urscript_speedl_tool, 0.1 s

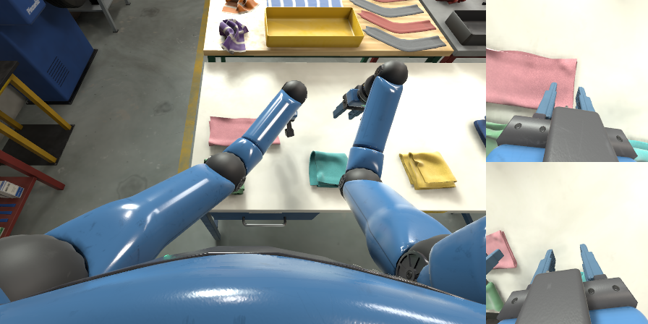R 371 632 538, -14 97 22, 99 14 1, 50. L 125 682 541, -10 95 29, 99 11 -1, 39. Base. Head 0 62. Camera 1543, 0 88 47, 100 0 0

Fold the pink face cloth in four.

speedl(in_tool([0.000, 0.000, 0.000, 0.00, 0.00, 0.00]), a=5) # right
rq_move(118) # right
speedl(in_tool([-0.026, 0.004, 0.067, -0.04, 0.06, -0.24]), a=5) # left
rq_move(148) # left
set_base([0.000, 0.000, 0.00])
set_head([0.00, 0.00])
